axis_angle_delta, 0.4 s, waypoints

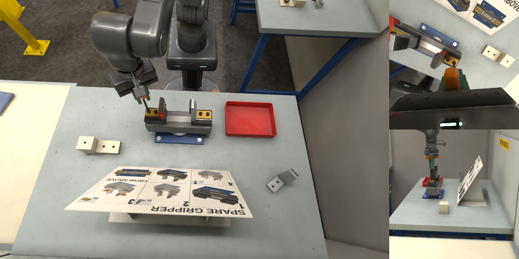R 518 -146 225, 1 0 -100, 51 -86 0, 17. Camera 830 9 719, -39 1 -92, -1 100 2

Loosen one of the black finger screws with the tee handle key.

position: 0.0 0.0 -0.1; rotation: 0.00 0.01 1.00 54.9; gripper: 0.0
